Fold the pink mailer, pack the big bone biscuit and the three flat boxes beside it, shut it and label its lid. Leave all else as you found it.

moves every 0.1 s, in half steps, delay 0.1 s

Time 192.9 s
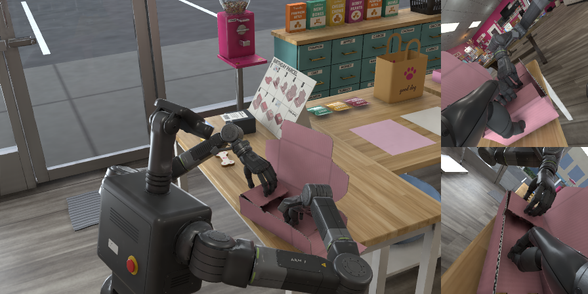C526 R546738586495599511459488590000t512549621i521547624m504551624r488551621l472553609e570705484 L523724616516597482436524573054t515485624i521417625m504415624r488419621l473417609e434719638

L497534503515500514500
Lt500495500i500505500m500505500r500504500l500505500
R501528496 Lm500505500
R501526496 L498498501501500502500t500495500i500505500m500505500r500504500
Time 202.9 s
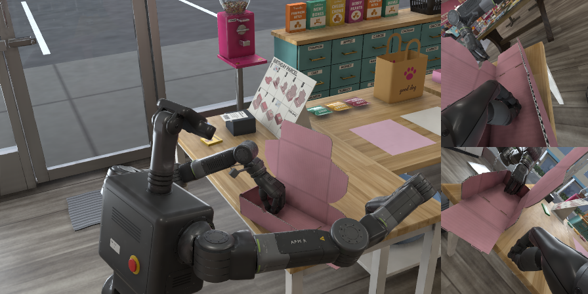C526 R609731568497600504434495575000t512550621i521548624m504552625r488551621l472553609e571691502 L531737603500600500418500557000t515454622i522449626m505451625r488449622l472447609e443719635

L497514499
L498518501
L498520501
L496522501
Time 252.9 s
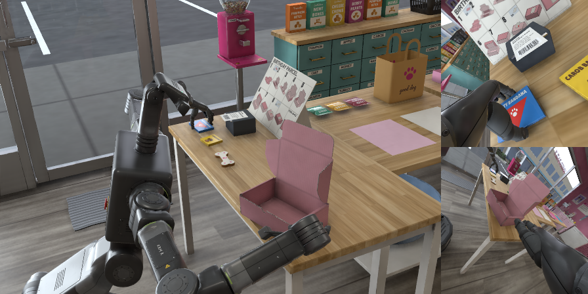C526 R548706506503598517517482597030t555604574i527643597m505653602r482645597l460623585e476685450 L460738792500600500412500453080t515499624i521404627m504405625r488403622l472405607e404677714

Lt500494500i500494498m500500501l500498499
Lt500486501i500499500m500500501
Lt500480500i500504501m500503500
Lt500482500i500504501m500506499r500502500
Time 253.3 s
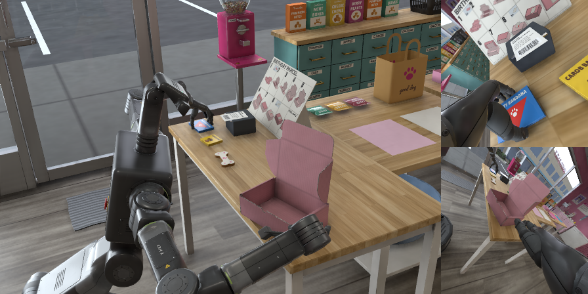C526 R548706506503598517517482597030t555604574i527643597m505653602r482645597l460623585e476685450 L460738792500600500412500453079t516497624i521402626m504406626r488406622l472406607e404677714

L499494498i500504501m500509499r500504500
L499472498i500505501m500511499l500501501
L497446497t499485499m500510500
L492422496r501505500
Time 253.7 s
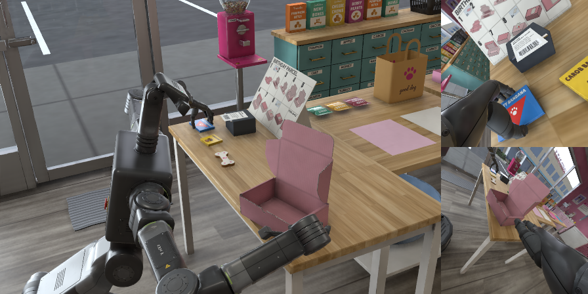C526 R548706507503598517517482597030t555604574i527643597m505653602r482645597l460623585e476685450 L460736792500600500412500453075t516494625i521403627m504405625r487406622l472405607e404677714

L490412491t498484499i500503501
L488410472499504498500
L491418448499510498500
L495434430500514500500
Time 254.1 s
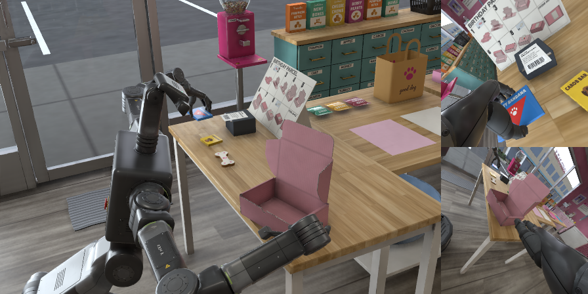C526 R548706507503598517517482597030t555604574i527643597m505653602r482645597l460623585e476685450 L459720790501600500411500454075t516494624i520403627m504405625r488406621l472406607e400673713

L502452419500514500500
L507470417498516501500
L510482418497518499500
L515490414497518499500e463478473
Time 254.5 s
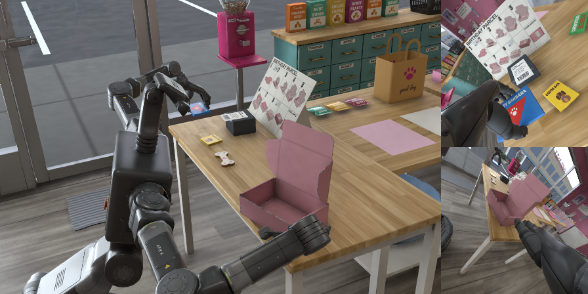C526 R548706506503598517517482597030t555604574i527643597m505653602r482645597l460623585e476685450 L459709775500600500407500463075t516495624i520404627m504406625r488406621l472406607e389666706

L518492411500518500500
L523494407500518500500
L526494404499518498500
L527494402497518499500
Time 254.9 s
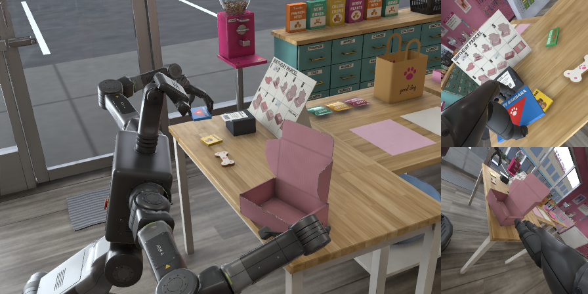C526 R548706506503598517517482597030t555604574i527643597m505653602r482645597l460623585e476685450 L462708757500600501403500475075t516495624i520404627m504406625r488406621l472406607e382662701

L528494404498518501500
L528494404498518501500
L530494403500518500500
L532494402499518498500
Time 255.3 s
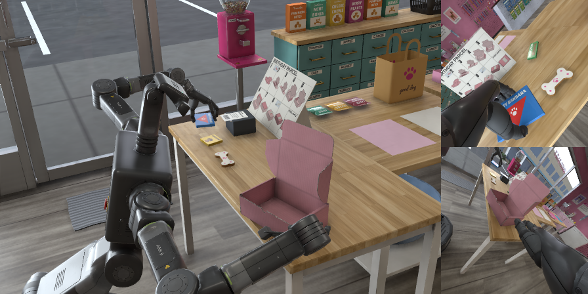C526 R548706506503598517517482597030t555604574i527643597m505653602r482645597l460623585e476685450 L468707737500600500401500488075t516495624i520404627m504406625r488406621l472406607e377660697

L534498402497518499500
L532498404498518501500t497484499m501509499r500505501
L532498409500518500500
L530496409499518498500
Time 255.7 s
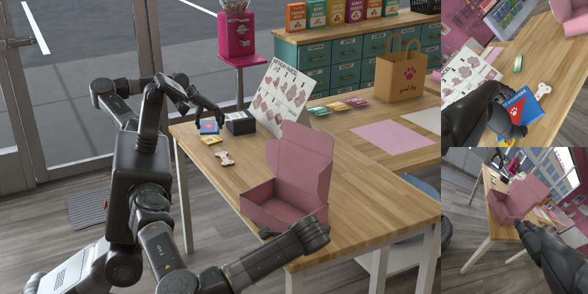C526 R548706506503598517517482597030t555604574i527643597m505653602r482645597l460623585e476685450 L475706716500600500400500501075t515495624i520404627m504406625r488406621l472406607e377659696

L529496407497520499500
L527498406498518501500t499483500m501508500r500503500e521490512
L526500404500518500500
L524500403500518500500
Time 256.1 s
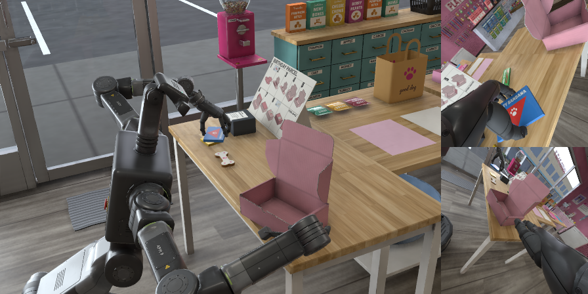C526 R548706506503598517517482597030t555604574i527643597m505653602r482645597l460623585e476685450 L482706697500600500401500514075t514495624i520404627m504406625r487406622l472406607e381657698

L522498406499518498500
L521498408497518499500
L521500408498518501500
L523500407500518500500
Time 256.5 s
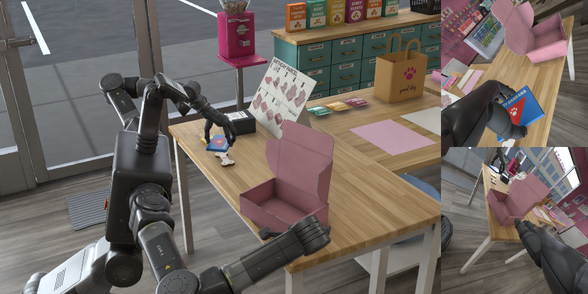C526 R548706506503598517517482597030t555604574i527643597m505653602r482645597l460623585e476685450 L487706677501600500404501527075t514495625i521404627m504406625r487406622l472406607e388657703

L524500409500518500500t500484499i500502500r500504500
L519500432497514499500
L513500453497510499500
L509496465499506498500
